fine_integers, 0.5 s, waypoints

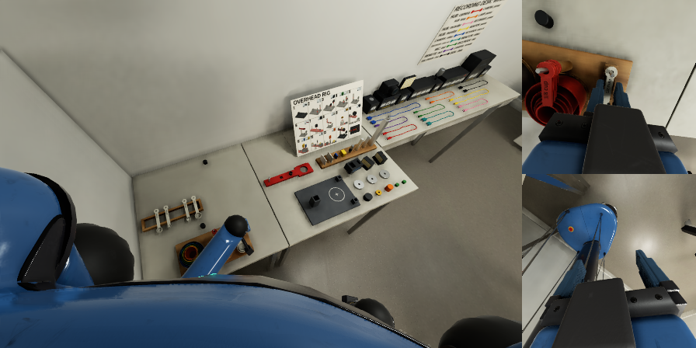R 123 -215 174, 0 0 -100, 0 -100 0, 94. L 336 169 56, 21 15 -97, 57 -82 0, 21. Base. Head 12 58. Camera 98 14 927, 52 11 -85, 21 -98 0
12261,-21526,17424,31414,-1,-4,9400,33622,16899,5640,-28990,-9089,-3773,2096,0,0,0,2093,10108

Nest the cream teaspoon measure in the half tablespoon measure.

12274,-21521,17393,31411,-4,-6,9400,34455,20278,9957,-28986,-9096,-3794,2996,2,-3,-7,2089,10104
